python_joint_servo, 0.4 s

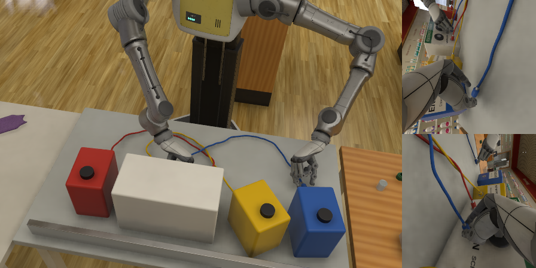R joints 102 10 -125 58 -149 -9 -139, 753 148 56, 63 12 -76, -18 98 0, 6, tips 15 31 134, 19 58 136, 7 48 67, -11 47 60. L joints -1 83 -35 97 -24 0 44, 568 548 28, 57 37 -73, -57 82 -3, 19, tips 14 -26 134, 17 -76 136, 7 -47 80, -11 -43 71. Torso joints 763. Base. Camera 1415 420 1076, -65 -20 -74, -34 94 5
right.servo_j([1.781, 0.175, -2.176, 1.008, -2.594, -0.156, -2.427])
right.gripper.move(0.006)
right.move_thumb(0.015, 0.031, 0.134)
right.move_index(0.019, 0.058, 0.136)
right.move_middle(0.007, 0.048, 0.067)
right.move_ring(-0.011, 0.047, 0.060)
left.servo_j([-0.012, 1.454, -0.615, 1.701, -0.411, 0.003, 0.765])
left.gripper.move(0.019)
left.move_thumb(0.014, -0.026, 0.134)
left.move_index(0.017, -0.076, 0.136)
left.move_middle(0.007, -0.047, 0.080)
left.move_ring(-0.011, -0.043, 0.071)
torso.move(0.763)
base.move(0.000, 0.000, 0.000)

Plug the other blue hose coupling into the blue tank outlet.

right.servo_j([1.783, 0.180, -2.173, 1.020, -2.592, -0.151, -2.430])
right.gripper.move(0.000)
right.move_thumb(0.007, 0.068, 0.118)
right.move_index(0.024, 0.023, 0.114)
left.servo_j([-0.014, 1.416, -0.614, 1.677, -0.422, 0.006, 0.743])
left.move_thumb(0.015, -0.026, 0.135)
left.move_index(0.016, -0.076, 0.136)
